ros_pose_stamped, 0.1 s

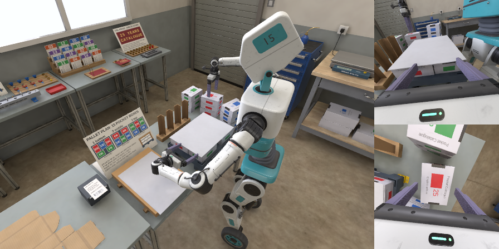R 514 -432 207, 0 0 -100, -3 -100 0, 123. L 391 193 147, -19 -95 -26, -98 19 0, 128. Base. Camera -64 998 1122, 38 -67 -64, -87 -50 0
right_pose: {position: {x: 0.5137, y: -0.4322, z: 0.2066}, orientation: {x: 1.000, y: -0.017, z: 0.000, w: 0.001}}
right_gripper: {position: 0.1227}
left_pose: {position: {x: 0.3913, y: 0.1934, z: 0.1469}, orientation: {x: 0.504, y: -0.613, z: 0.386, w: 0.471}}
left_gripper: {position: 0.1280}
base: {forward: 0.0000, left: 0.0000, turn_left: 0.000}

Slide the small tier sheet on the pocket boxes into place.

right_pose: {position: {x: 0.5138, y: -0.4322, z: 0.2066}, orientation: {x: 1.000, y: -0.017, z: 0.000, w: 0.001}}
left_pose: {position: {x: 0.3905, y: 0.1877, z: 0.1470}, orientation: {x: 0.504, y: -0.612, z: 0.386, w: 0.472}}
